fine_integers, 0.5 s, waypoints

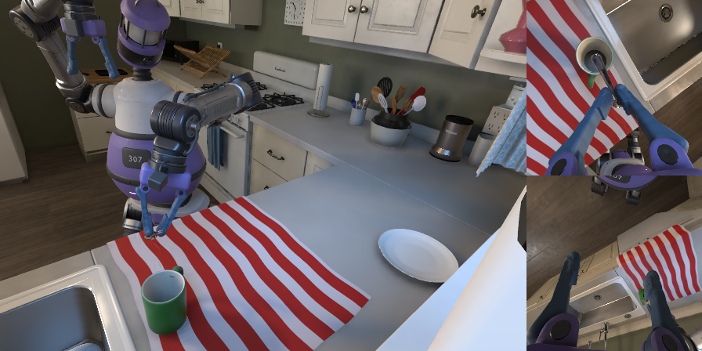R 373 49 1305, 0 0 -100, 0 100 0, 100. L 686 344 1092, 36 -13 -92, 42 -86 28, 5. Camera 1100 587 1471, -87 -9 -49, -14 99 7
37295,4891,130473,-5,31413,18,10000,68574,34360,109152,27960,7110,4738,509

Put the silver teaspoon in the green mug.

37301,4892,130469,-5,31415,19,10000,74297,36977,110139,28790,-155,9771,489
